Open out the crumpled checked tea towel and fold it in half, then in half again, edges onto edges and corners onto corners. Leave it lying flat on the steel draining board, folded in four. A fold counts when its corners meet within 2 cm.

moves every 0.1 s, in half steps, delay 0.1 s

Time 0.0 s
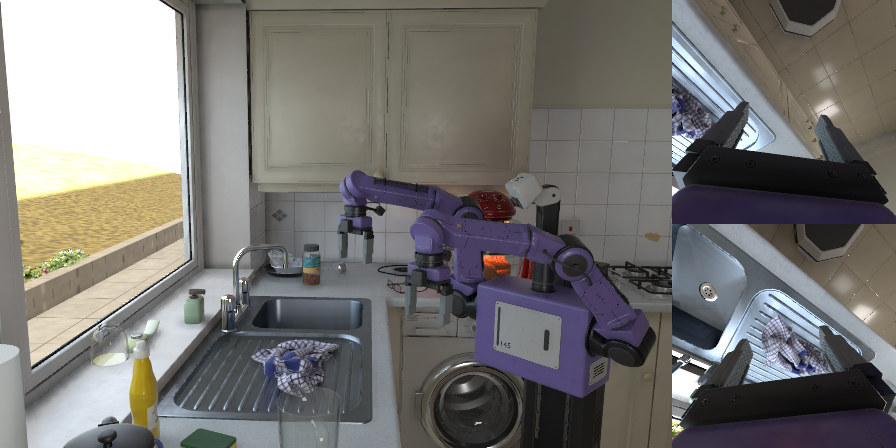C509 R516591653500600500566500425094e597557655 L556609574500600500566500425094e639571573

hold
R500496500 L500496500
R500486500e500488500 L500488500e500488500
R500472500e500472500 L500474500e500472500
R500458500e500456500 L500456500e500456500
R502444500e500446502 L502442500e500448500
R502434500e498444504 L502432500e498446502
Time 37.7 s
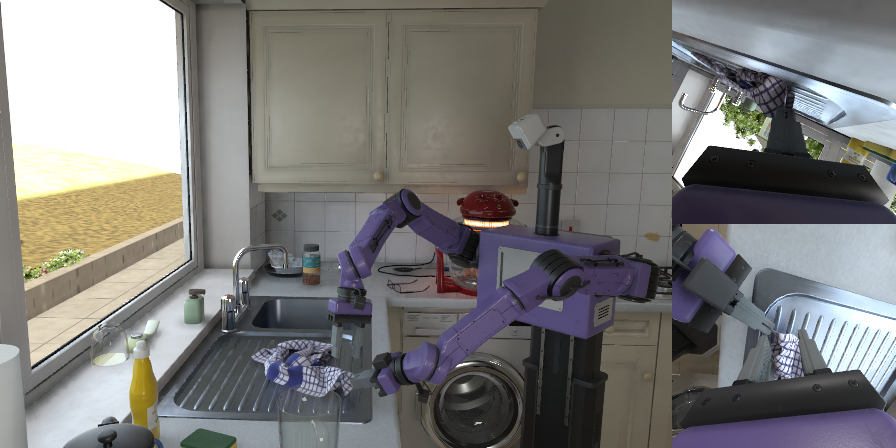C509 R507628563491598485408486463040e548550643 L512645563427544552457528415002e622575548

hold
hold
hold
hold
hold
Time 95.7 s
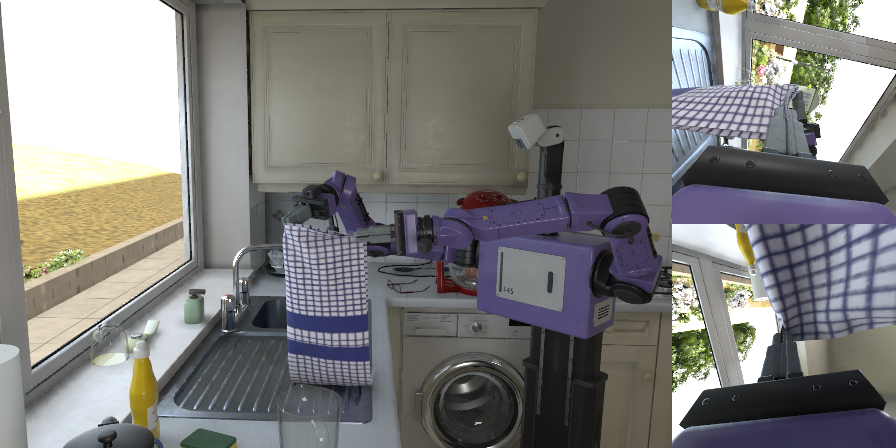C509 R472547561442529424580504440002e531577668 L512552556401508509492400500005e649539540

R456360522478520516500e516446460 L454360508500504502500
R458364522478520514500 L454364510
R464384518482518512500 L462382508
R472406514486516510500 L470406506500502502500
R476424510488512510500 L476424504
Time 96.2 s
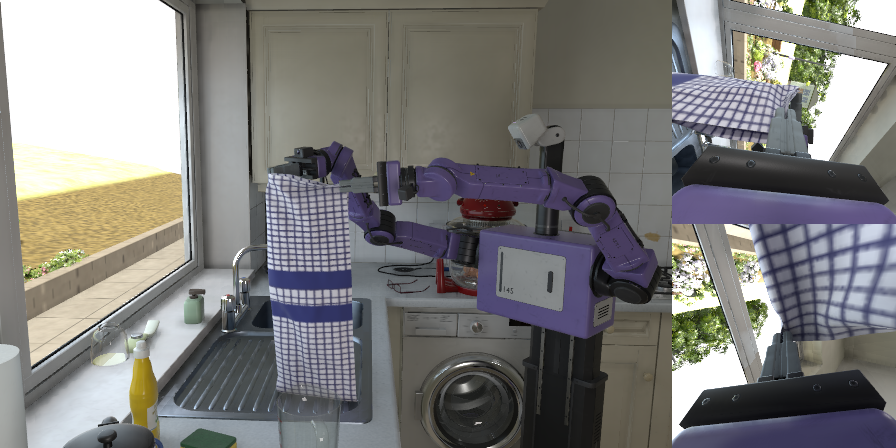C509 R463520565431512429572502430002e535566660 L502525557401508512492400501003e639535557

R480432510488510508500 L478430504500502502500
R484448508492508506500 L484448504
hold
hold
hold
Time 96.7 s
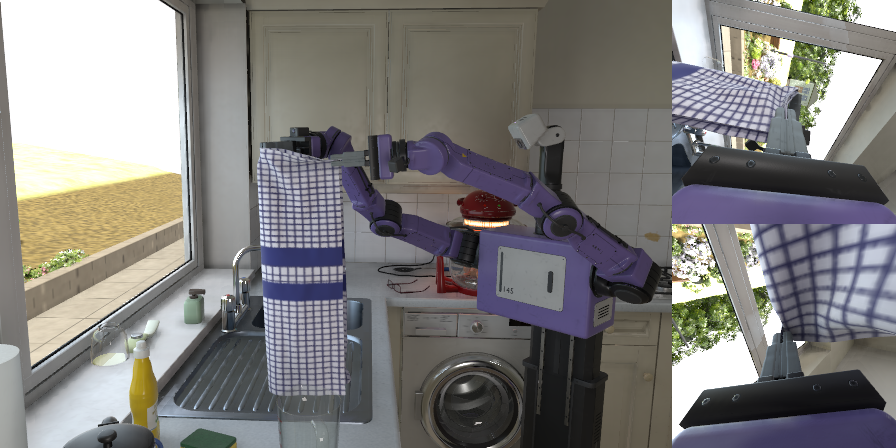C509 R459508567426504433567500426002e538559656 L498513558401508513492400501003e627545566

hold
hold
hold
hold
hold
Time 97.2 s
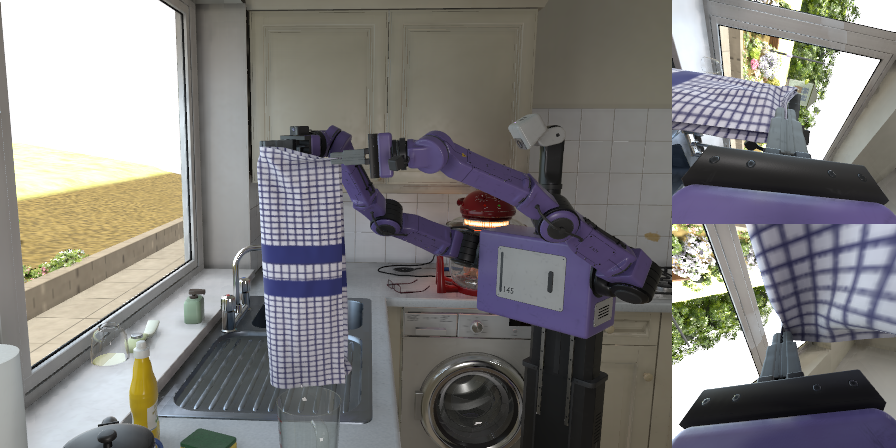C509 R459507567425504434566500425002e538559656 L498512558401507513493400501003e626546566

hold
L502498500
hold
hold
hold
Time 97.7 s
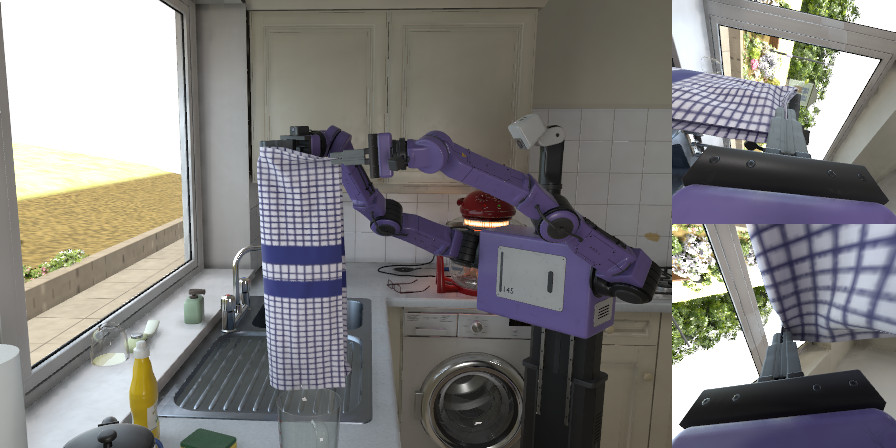C509 R459507567425504434566500425002e538559656 L498512558401507513493400501003e626546566

hold
hold
hold
hold
hold
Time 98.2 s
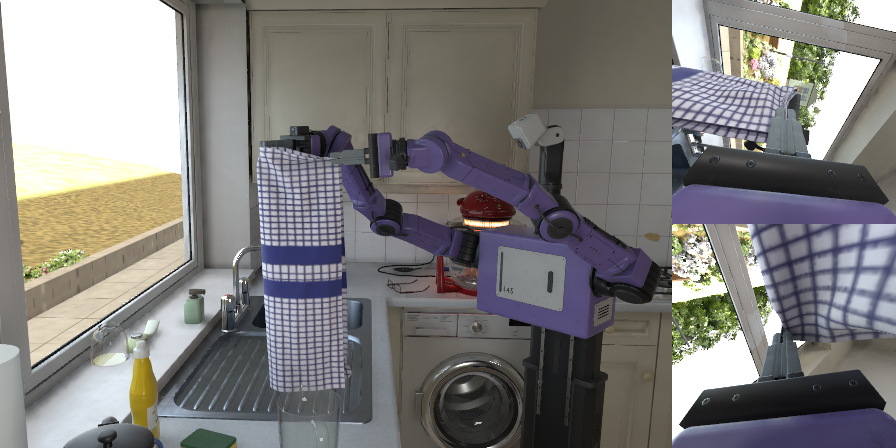C509 R459507567425504434566500425002e538559656 L498512558401507513493400501003e626546566

hold
hold
hold
hold
hold
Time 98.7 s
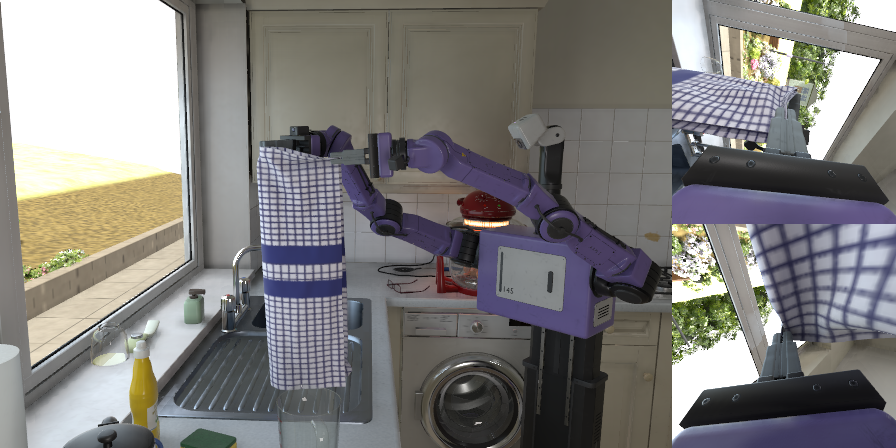C509 R459507567425504434566500425002e538559656 L498512558401507513493400501003e626546566

hold
hold
hold
hold
hold
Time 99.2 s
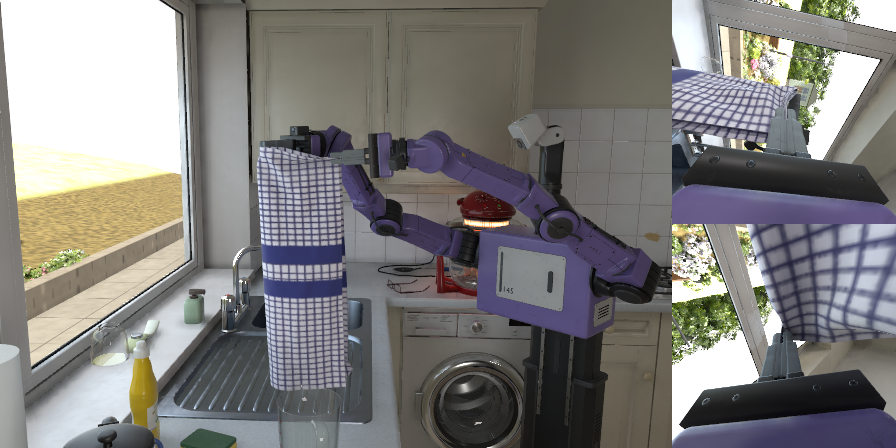C509 R459507567425504434566500425002e538559656 L498512558401507513493400501003e626546566

hold
hold
hold
hold
R502518506e488520510 L500522506
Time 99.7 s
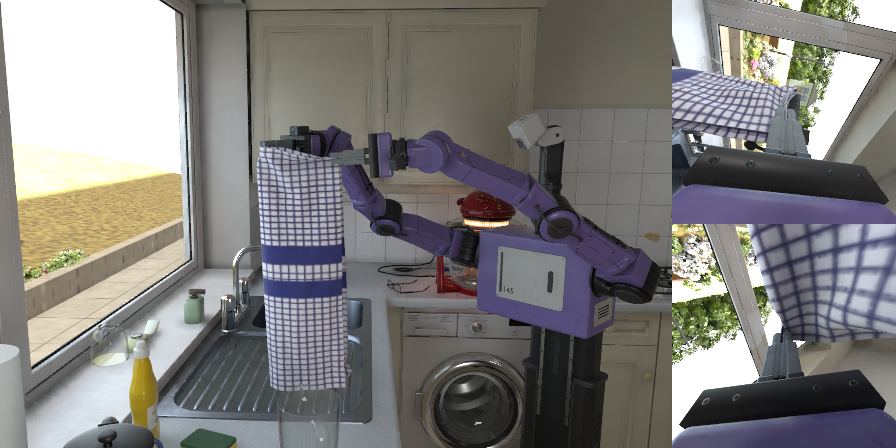C509 R459507567425504434566500425002e538559656 L498512558401507513493400501003e626546566

R502538510502500498500 L502546512500502500500
R502554516502500496500 L504564518
R502558520504500496500 L506570526500504500500
R504556536504498494500 L508564540500504500500
R506550554506498494500 L510556558500504500500
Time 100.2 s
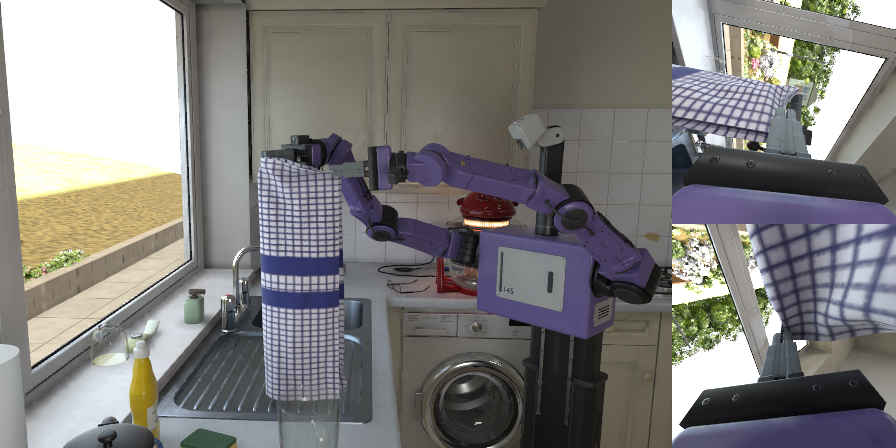C509 R459514569425505434566500425002e535565661 L498520560401507514493400501003e633540561

R509540572508496492500 L511542576500506500500
R509534586508494492500 L511534588500506500500
R511528594508494490500 L511528594500506500500
R509528596510494490500 L511528596500506500500
R511536596512492488500 L511536596500508498500
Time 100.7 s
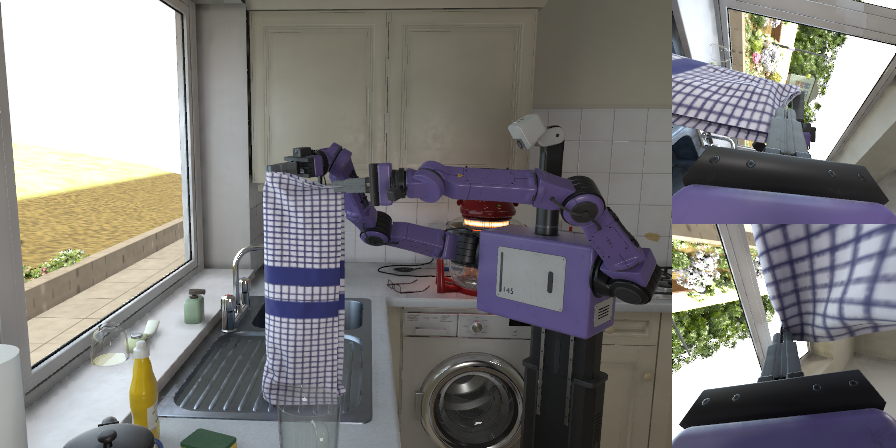C509 R461522583427512432568500427002e532571676 L500529574402507517493400501003e638535561

R509548598514490488500 L511548596500508498500
R511562598516488486500 L511562598500508496500
R511572600516486484500 L511572600498508496500
R511578600518486484500 L511578600498508496500
R509580600518486484500 L513580598498508496500
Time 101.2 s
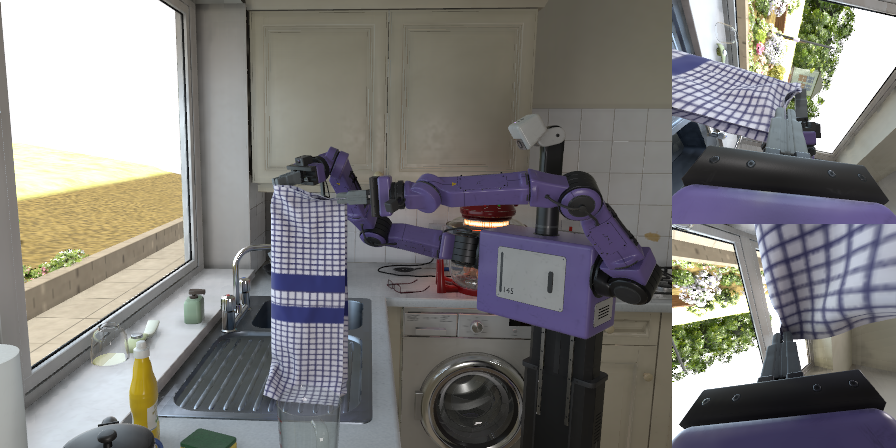C509 R463532602433523429573501431002e534575694 L502539594403508522492400502003e638533566

R511582598520486484500 L513582596500510496500
R511586594522484482500 L513586594500510496500
R511590594526484480500 L511590592500512496500
R509594592528484478500 L511594594498514496500e464538498
R509598592530484478500 L511596592498516496500e458548490
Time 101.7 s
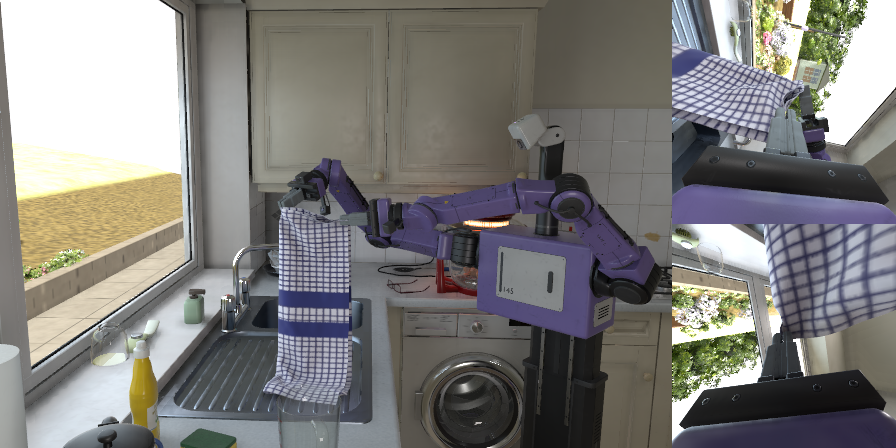C509 R465549621444540428579501439002e540579710 L505556613405511528489401503003e635535569

R509598590532484478500 L511598592500516496500e454558488
R509596588532484480500 L511596588500516498500e452564488
R509592586530484480500 L511592584500516498500e452570490
R509582576526486482500 L511582576500514498500e458568490
R507568564522488486500 L508566562500512498500e466560494
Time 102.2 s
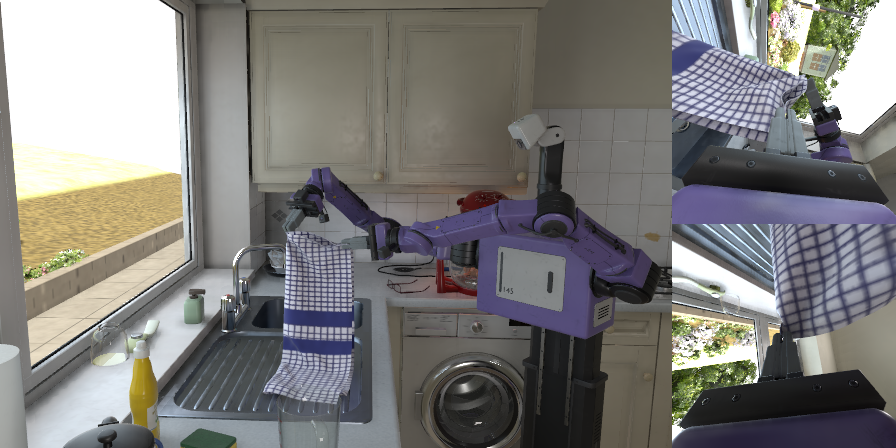C509 R467568639458561433585501447002e545581718 L506575631408513538488401505003e626546568

R504544542516492492500 L506544542500508500500
R504524522
hold
hold
hold
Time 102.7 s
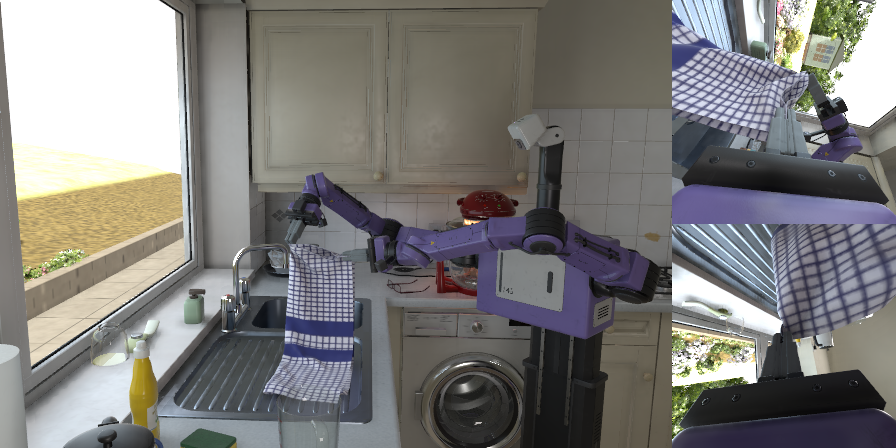C509 R468577648466570438588501452002e547582721 L507584639410514542488401506003e621554567

hold
hold
hold
hold
hold
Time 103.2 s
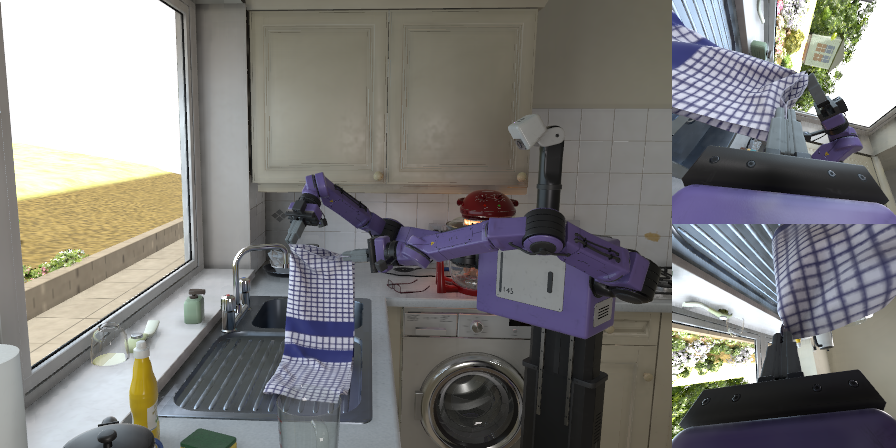C509 R468577648466570438588501452002e547582721 L507584639410514542488401506003e621554567

hold
hold
hold
R500482484494502502500 L500476484500496500500
R498464466488506506500 L498452466500494500500
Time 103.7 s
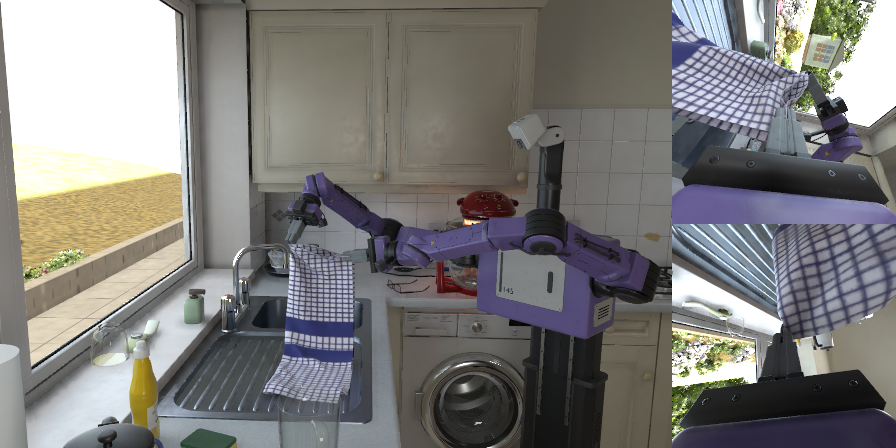C509 R468577648466570438588501452002e547582721 L507584639410514542488401506003e621554567

R496440444482508510500 L496426444500490500500
R495422430478512514500 L493414428500488500500
R495408418474512518500 L493406418500486502500
R493402412470514520500 L491402410502486504500
R493400408470514520500e474492458 L491398408502484504500
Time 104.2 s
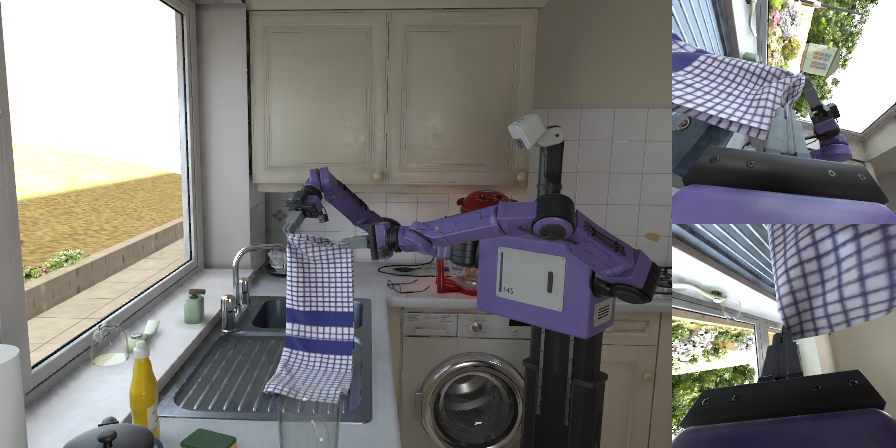C509 R467566638458561433585501447002e544581717 L506571629408514537488401505003e627545567

R491400408470514520500e470492448 L491398406502484504500
R491400406470514520500 L491398406500486504500
R491400406472514520500 L491402404500486504500
R493402402474514520500 L491404402500488504500
R493404400478514518500 L491406402502490504500
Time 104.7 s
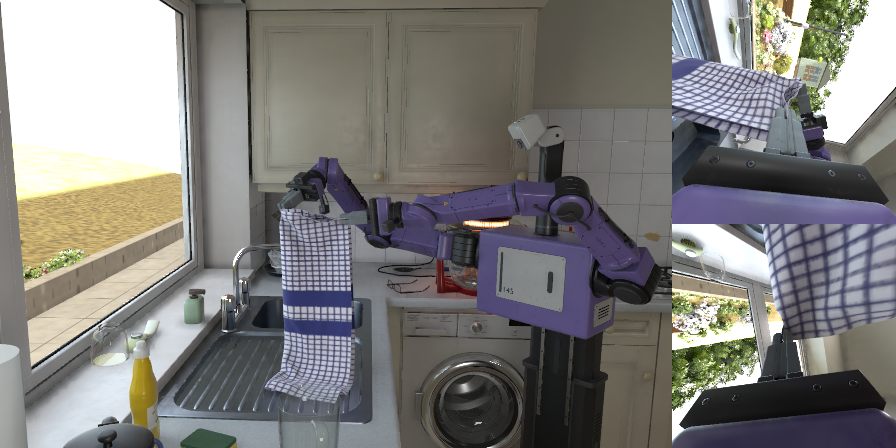C509 R464545617443539427579500438002e537578704 L504550609404510527490401503003e636534567

R493406398480514518500 L491406400502492504500
R491408398480514516500e477468404 L491408398502492504500
R491410398482514516500 L491412398500492504500
R491414400482514516500 L491414400500492504500
R493424404484512514500 L491424404500490502500
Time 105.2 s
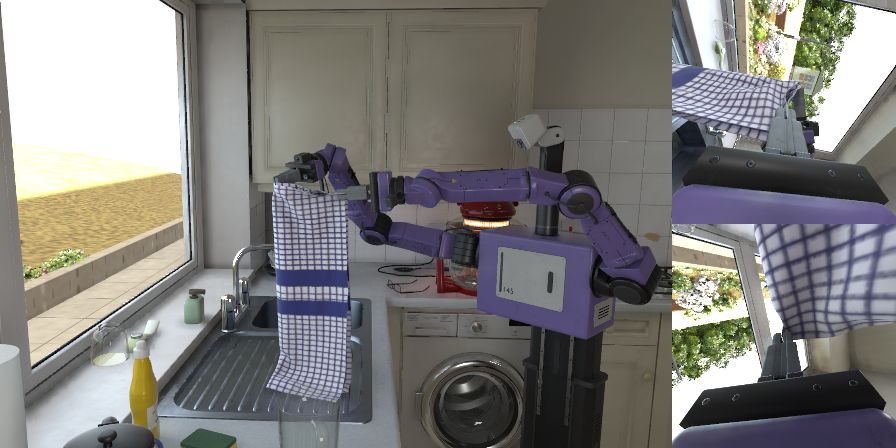C509 R462528599434524429573500432002e533572689 L502533591403508522492400502003e638532567

R493434410488512512500 L491434408500490502500e488506512
R493442412490510510500 L493442412500490500500
R491450414490508510500 L493448416500490502500
R491460418492506508500 L493460418500492500500
R491472420494504508500e519474418 L493470420500492502500
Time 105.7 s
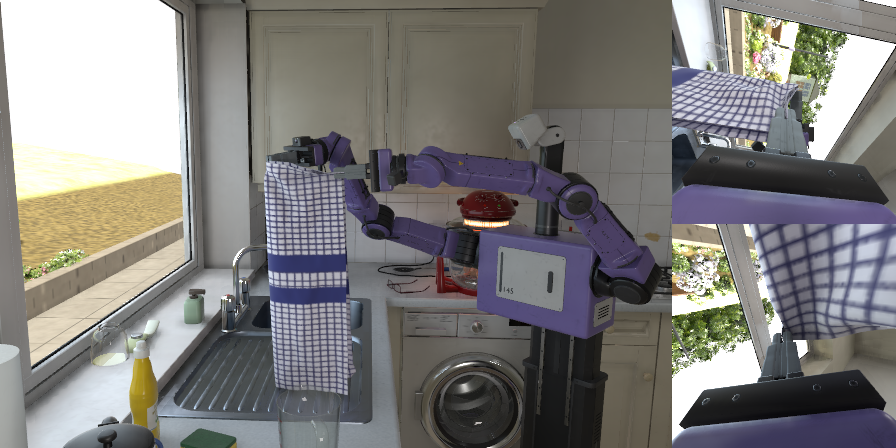C509 R461515581428512432569500427002e534564671 L500520572402507516493400501003e636534568

R491478422496504506500e525476418 L491478422500494500500
R491484428496504506500 L491482428500494500500
R496490448 L494488448
L498492470
hold
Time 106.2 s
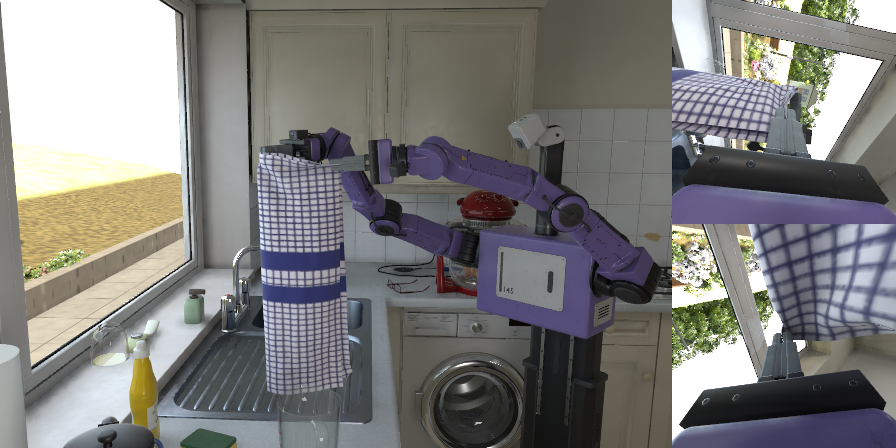C509 R459510565426507433567501426002e539558655 L498515556401507511493400501003e629542566

R500498502
hold
hold
hold
hold
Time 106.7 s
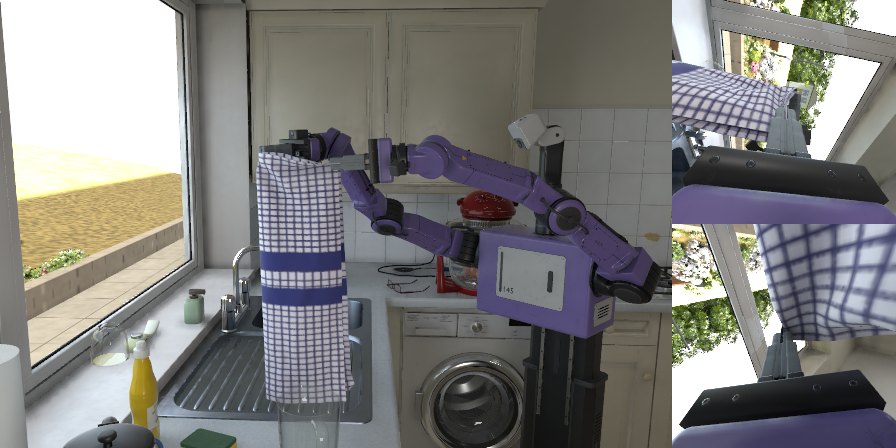C509 R459510565426506434567500425002e539558654 L498515556401507511493400501003e629542566

R500498498
L502498500
hold
hold
R502500498
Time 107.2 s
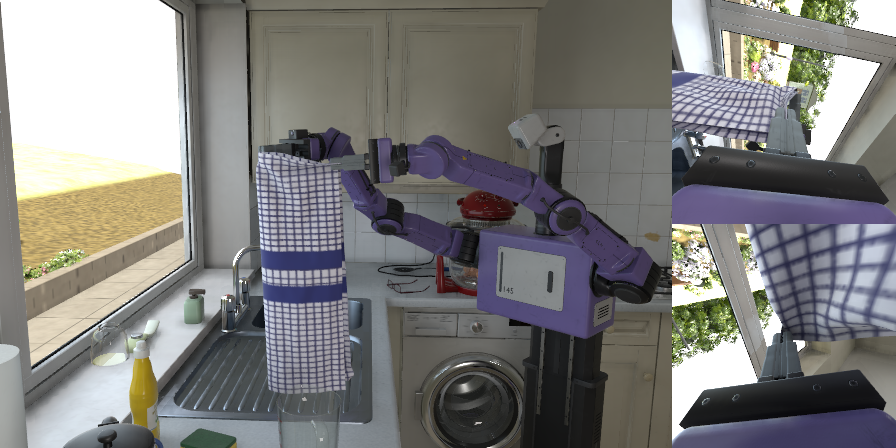C509 R459510564426507434567500425002e539558654 L498515556401507511493400501003e629542566

hold
hold
hold
L502500500
hold
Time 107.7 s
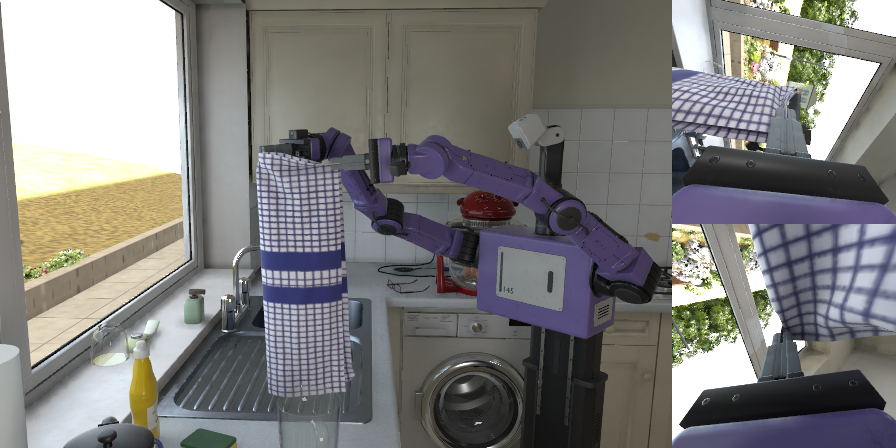C509 R459510564426507434567500425002e539558654 L498515556401507511493400501003e629542566

hold
hold
hold
hold
hold
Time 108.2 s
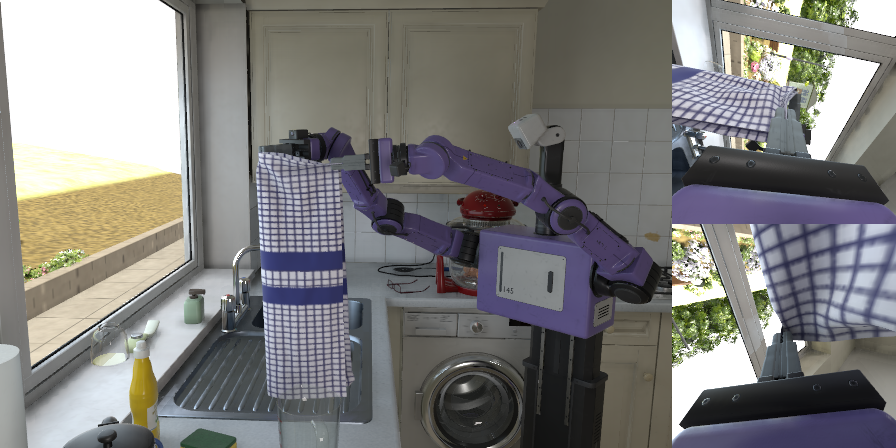C509 R459510564426507434567501425002e539558654 L498515556401507511493400501003e629542566

hold
hold
hold
hold
hold
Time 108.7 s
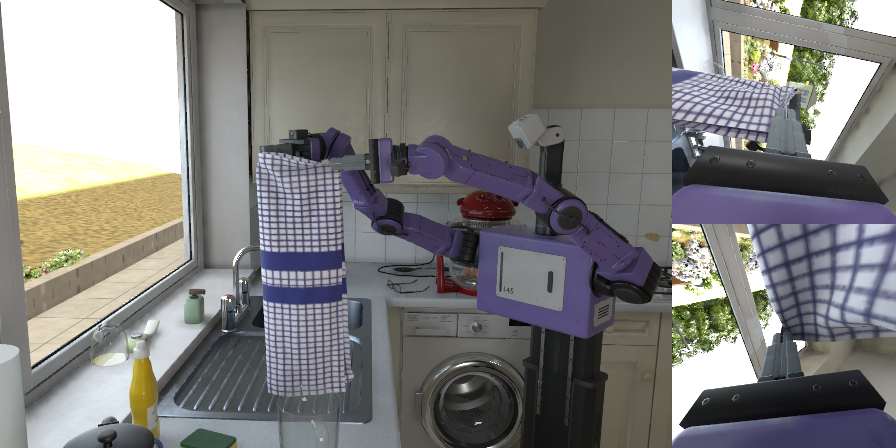C509 R459510564426507434567500425002e539558654 L498515556401507511493400501003e629542566

hold
hold
hold
hold
hold
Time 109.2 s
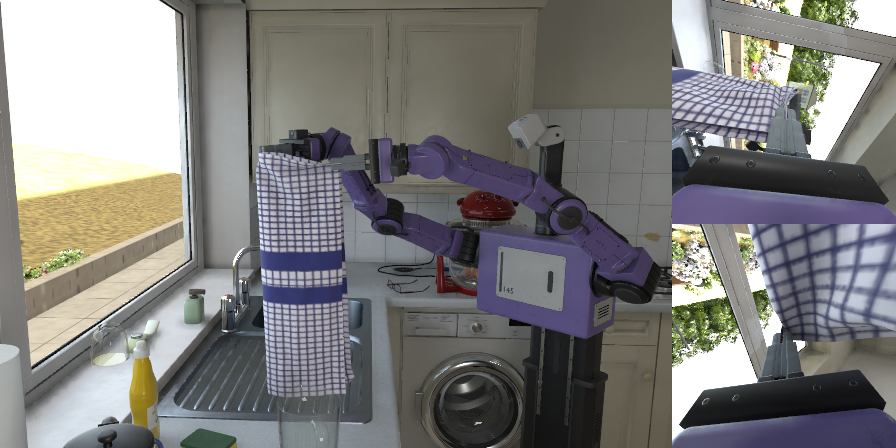C509 R459510564426507434567500425002e539558654 L498515556401507511493400501003e629542566

hold
hold
hold
hold
R506500544 L506500542502506506500
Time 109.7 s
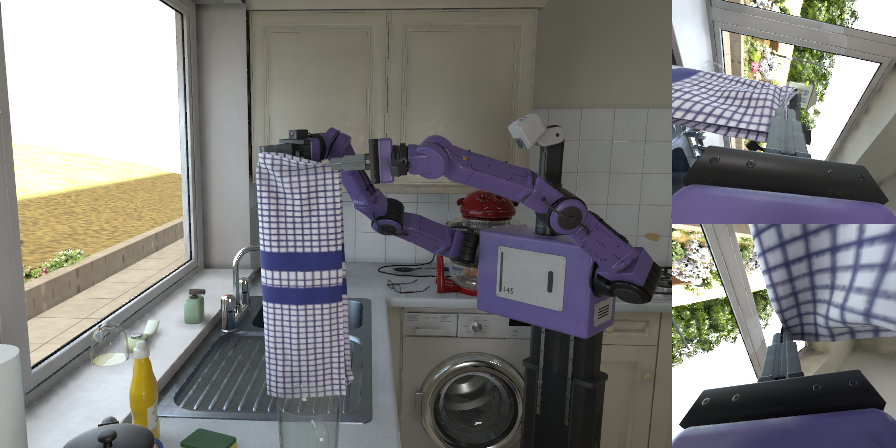C509 R459510564426507434567500425002e539558654 L498515556401507511493400501003e629542566

R513500586 L511500586502510512500
R519500624e463538616 L517498626500516516500
R523498640e471540620 L521496648498518516500
R523498644e483538620 L523496652500518518500
R523500638e493532618 L523498646500520518500
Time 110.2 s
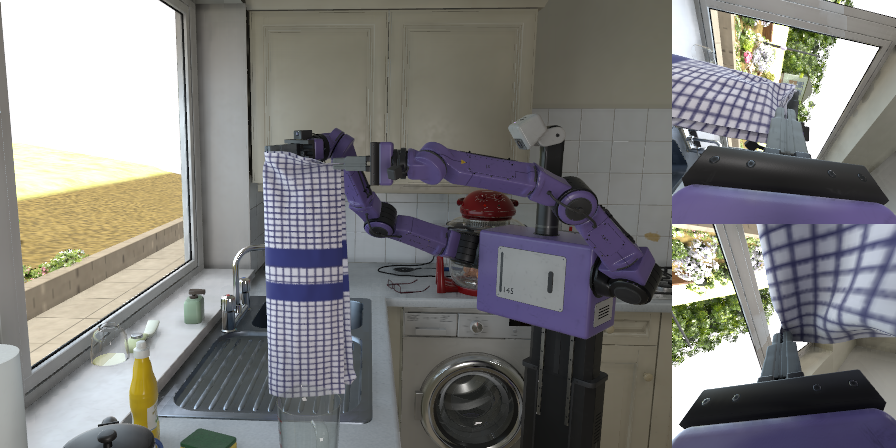C509 R461510580425506434566500425002e534563669 L500515571402500518500400501003e636535565

R523502634e501530612 L523498642500520518500
R523502634 L523496640500520518500
R523500638e519520612 L521496642500520518500
R521500642e527516610 L521496644502520520500e472530492
R521500642e531518604 L521496644502520520500e466532504
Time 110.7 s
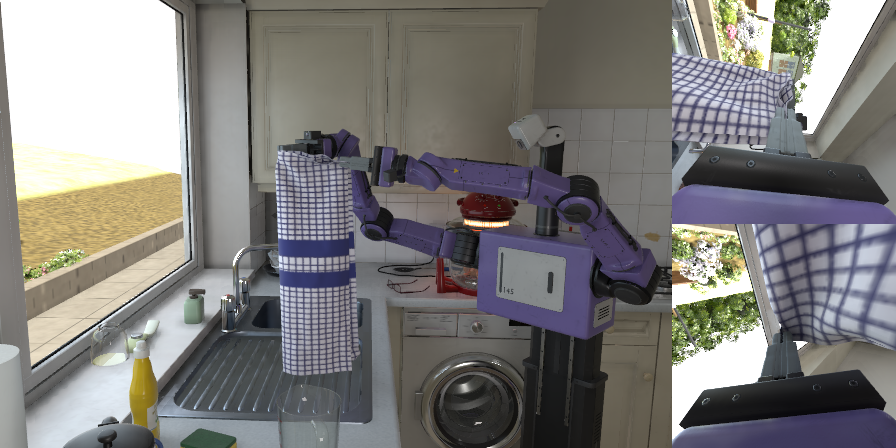C509 R466510609425506434566501425002e536570696 L505515603406488531513401500003e635537562

R523500640 L523496644502520520500e462534516
R523500638 L521496644502520520500e458538524
R521500632 L521496634502518518500e458540530
R515500598 L515498598500512514500e466532524
hold
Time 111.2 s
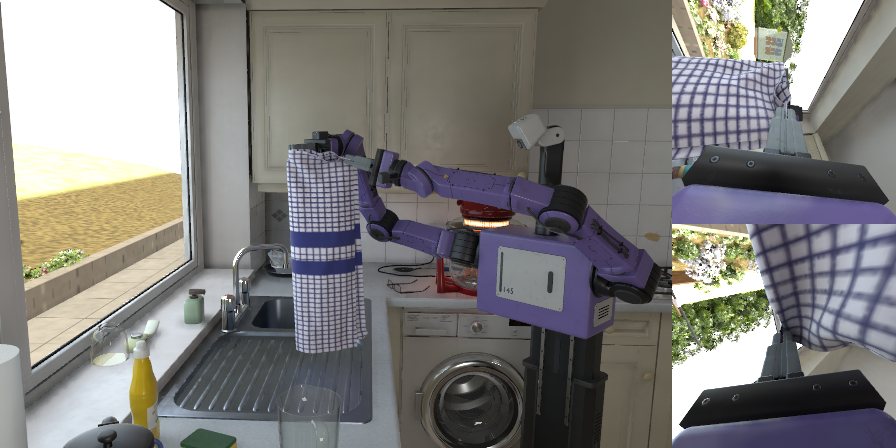C509 R470510634425506434566501425002e542574711 L509515628412477542524403497003e630542566

L504500520
hold
hold
hold
hold
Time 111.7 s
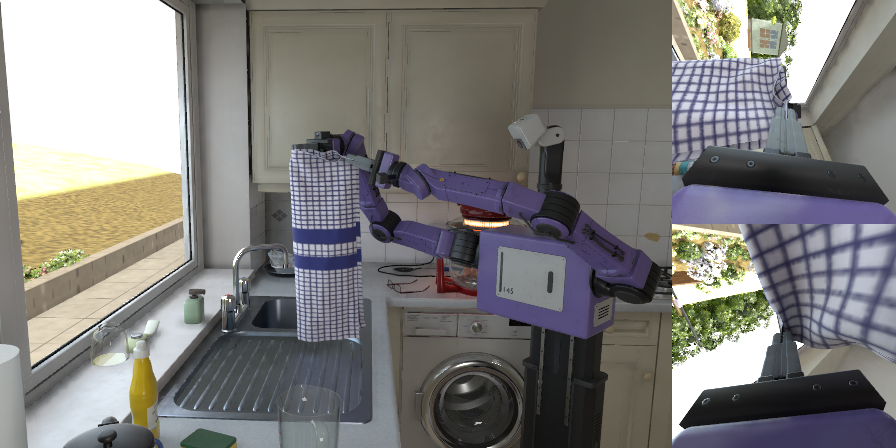C509 R471510641426507434567501425002e544575715 L510515635414474544527404496003e627544568

hold
R502500502
R502498504 L502500502
hold
hold
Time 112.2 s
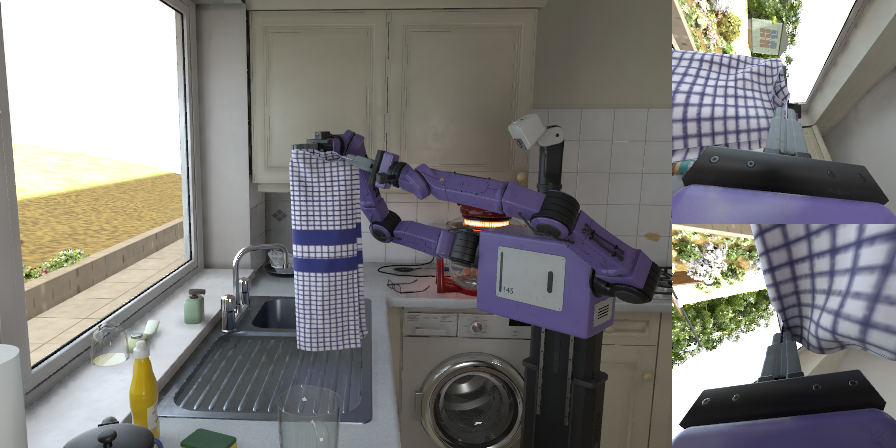C509 R471510641426507434567501425002e544575715 L510515635414474544527404496003e627544568

L500498504
hold
hold
R500500498
hold
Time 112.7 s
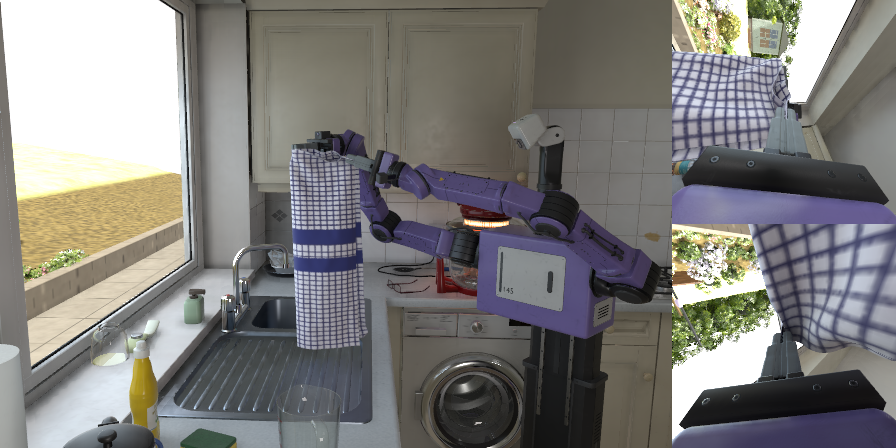C509 R471510642426507434567501425002e544575715 L509515636414474544527404496003e627544568

hold
hold
hold
hold
hold
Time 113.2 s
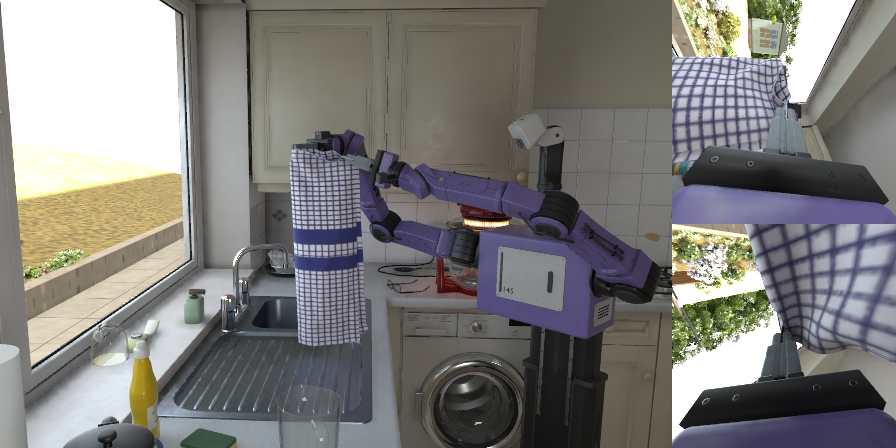C509 R471510642426506434567501425002e544575715 L510515636414474544527404496003e627544568

hold
hold
hold
hold
hold
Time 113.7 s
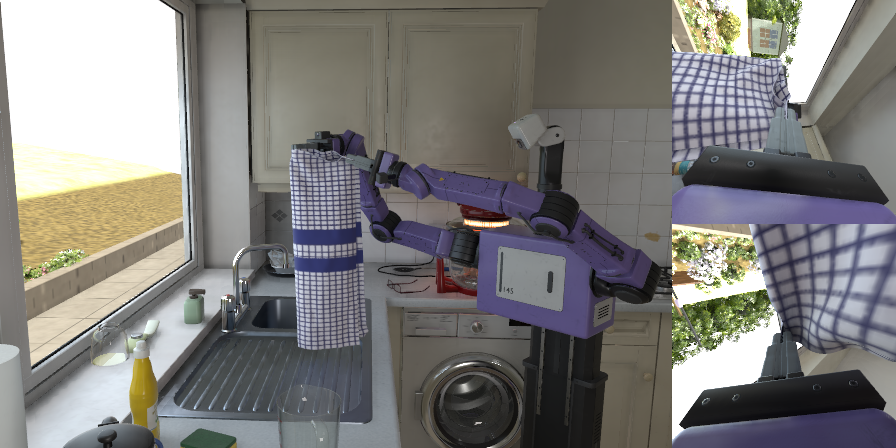C509 R471510642426507434567501425002e544575715 L510515636414474544527404496003e627544568

hold
hold
hold
hold
hold
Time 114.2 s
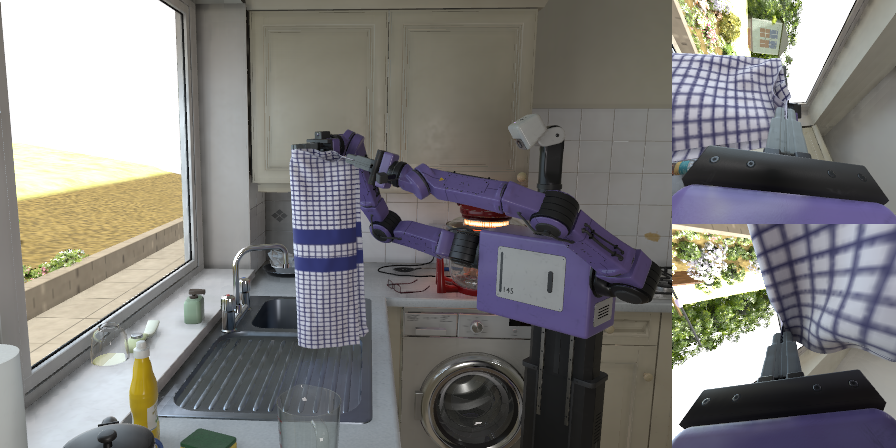C509 R471510642426507434567501425002e544575715 L510515636414474544527404496003e627544568

hold
hold
hold
hold
hold
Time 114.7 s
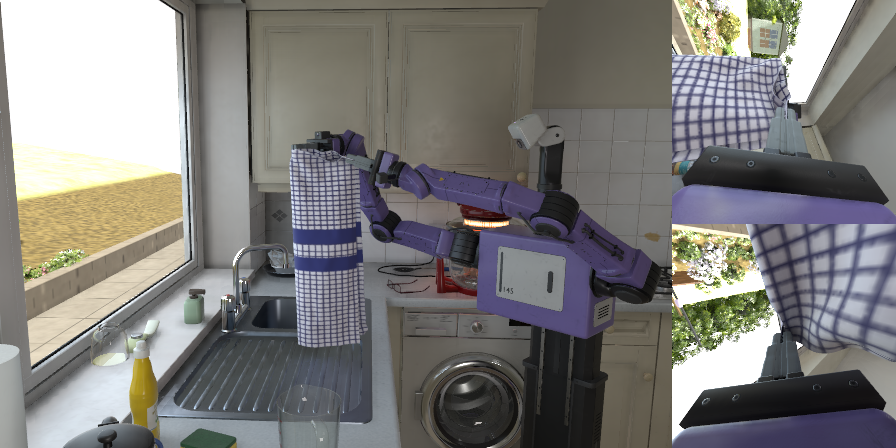C509 R471510642426507434567501425002e544575715 L510515636414474544527404496003e627544568

hold
hold
hold
hold
hold
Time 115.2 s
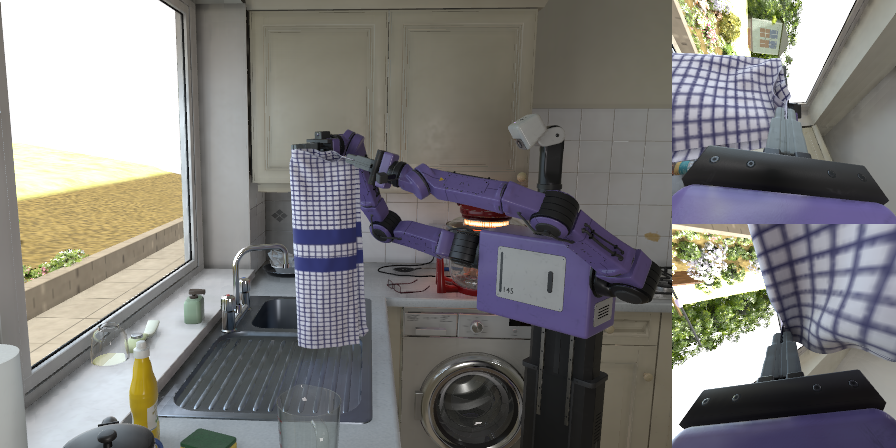C509 R471510642426507434567501425002e544575715 L510515636414474544527404496003e627544568

hold
hold
hold
hold
hold
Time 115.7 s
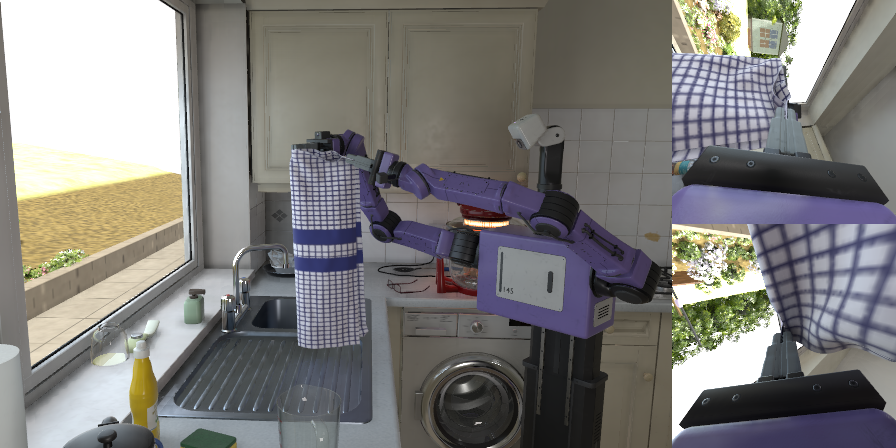C509 R471510642426507434567501425002e544575715 L510515636414474544527404496003e627544568

hold
hold
hold
hold
hold
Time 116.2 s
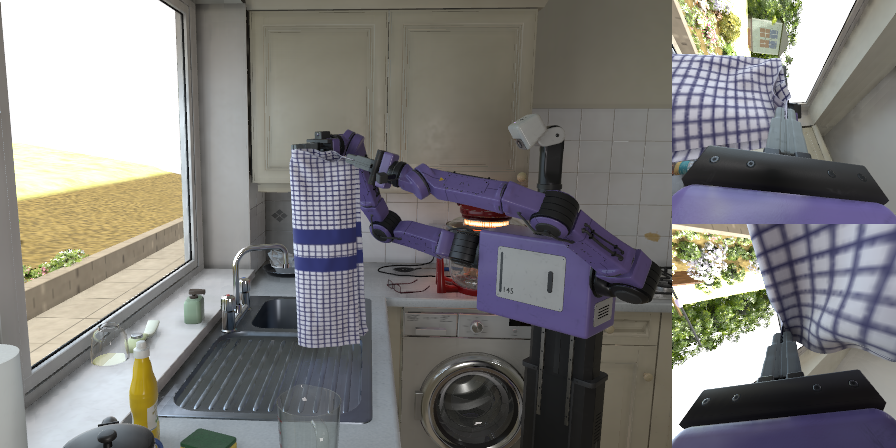C509 R471510642426507434567501425002e544575715 L510515636414474544527404496003e627544568

R502500498 L504498498488500508500
L506498498474500516500
R504500496 L506496498462500522500
R504500494 L506496496456500524500
R504498494 L506496496456498524500
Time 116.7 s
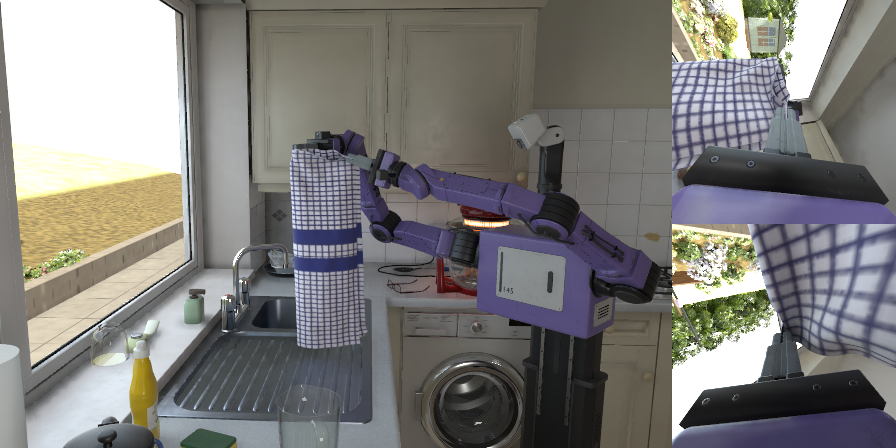C509 R471510642426506434567501425002e544575715 L510514636416474547533406507003e627545567

R504498494 L508496496456498524500
L508496498456496524500
R504500496 L508494498454496524500
R504500496 L508496498454496524500
R504500494 L508496498454496524500
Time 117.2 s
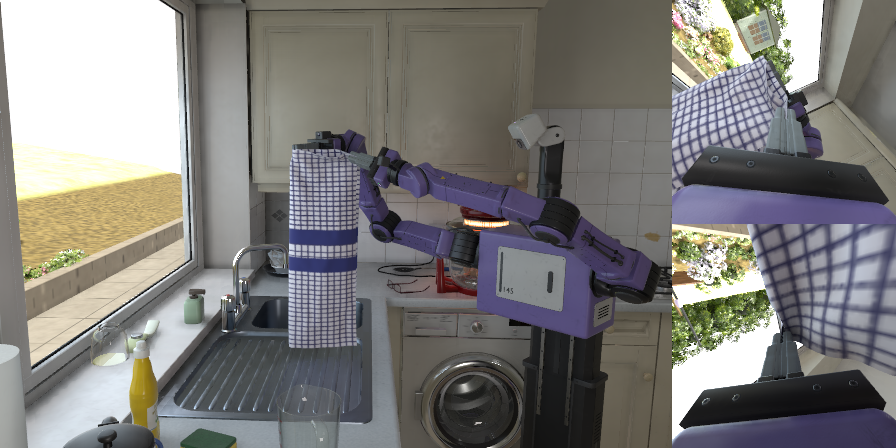C509 R472510641426507434567501425002e544575715 L511514635419475553547419535003e626547564

L508496498456494524500
R502498494 L506496498456494524500e498506494
R504498496 L506496498456494522500e496510494
R504498496 L508496498456492522500e494512494
R504500496 L506496498456490522500e498508494
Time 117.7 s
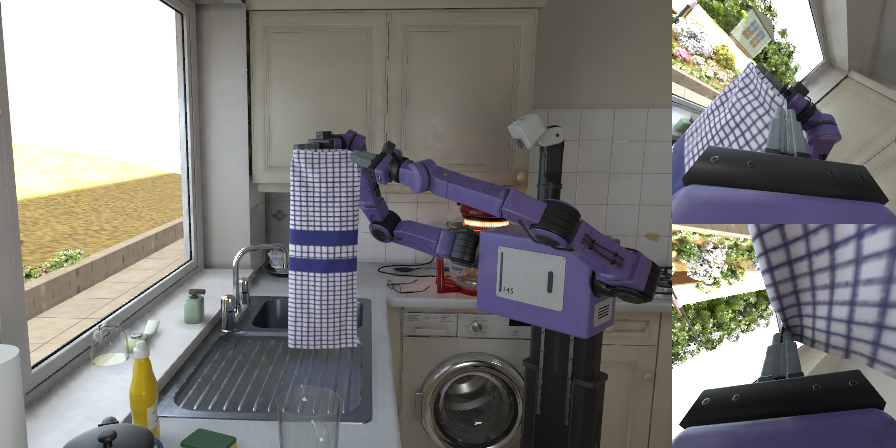C509 R472510640426507434567501425002e544575715 L513513635421479557557443558003e625549563

R504500494 L506496496456490524500
L506494496456490524500
R504500496 L508496498454490524500
R502500496 L506496498456488522500
L506498500456488522500
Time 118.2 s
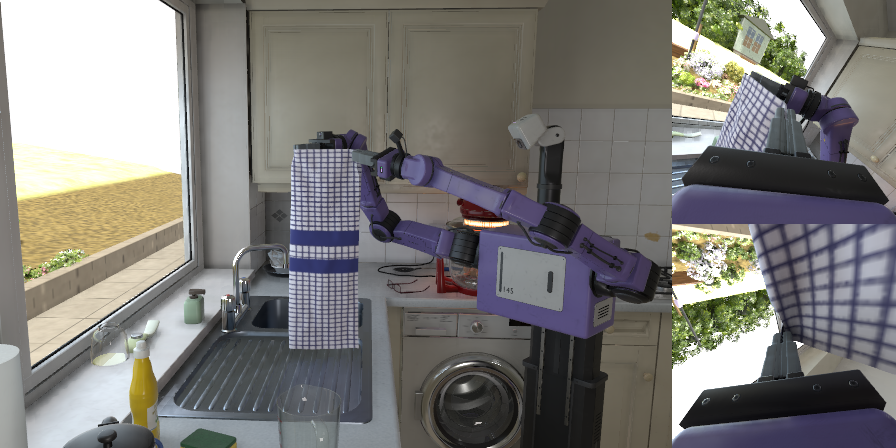C509 R473510639426507434567500425002e544575715 L514512635420484558560473575003e625550562

R502498498 L504498500456486522500
L502498500456486524500
L502498500456486524500
L502500500458486524500e516474510
L502500498458486524500
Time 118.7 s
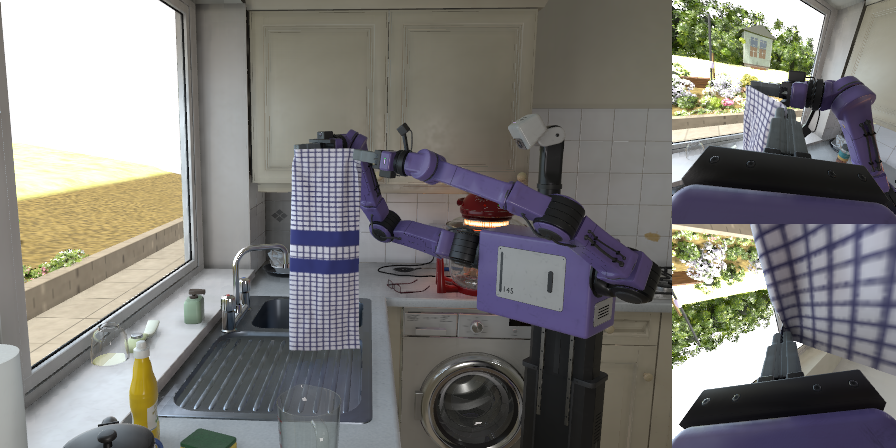C509 R473510639426506433567501425002e543575714 L514512635417488554554506584003e628545563

L502500498458484524500e534450530
L502500498460484524500
L502498500462486522500
L502498502472490518500e500498500
hold
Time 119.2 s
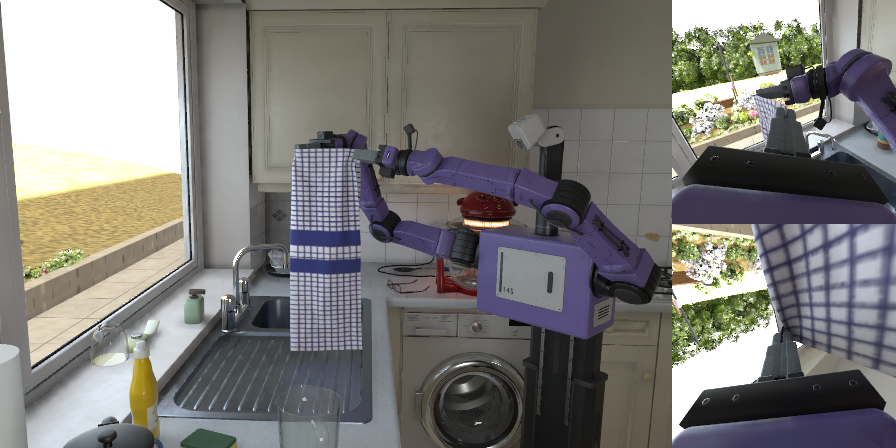C509 R473510639426506433567501426002e543575714 L514512635414488549542538582003e633538567

L500500498492496506500
hold
hold
hold
hold
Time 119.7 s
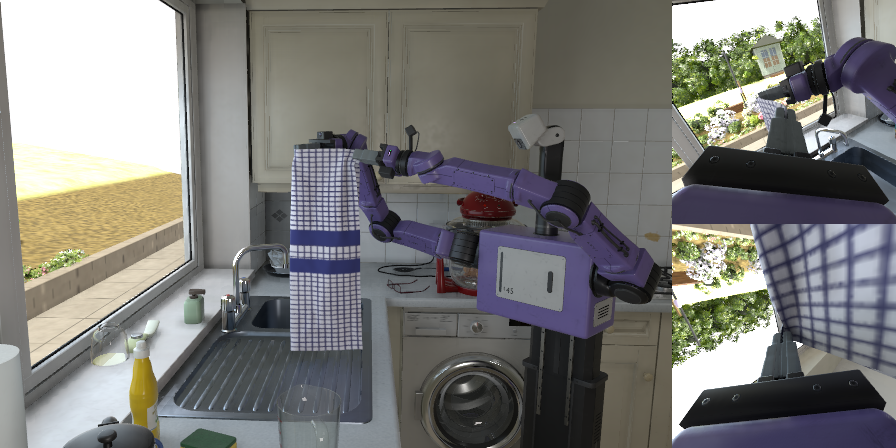C509 R473510638426507433567501426002e543575714 L514512634413488547537546581003e632538567

hold
hold
hold
hold
hold
